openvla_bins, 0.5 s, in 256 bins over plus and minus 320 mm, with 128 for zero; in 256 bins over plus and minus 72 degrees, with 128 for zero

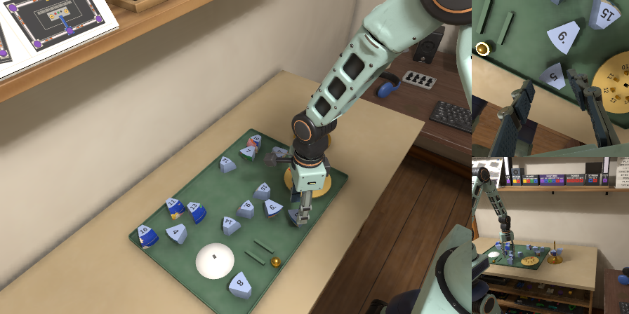R 163 129 852, 3 70 71, -10 -71 70, 58. Base. Camera 791, -3 -70 -72

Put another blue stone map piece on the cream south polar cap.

129 137 137 128 128 128 106 128 128 128
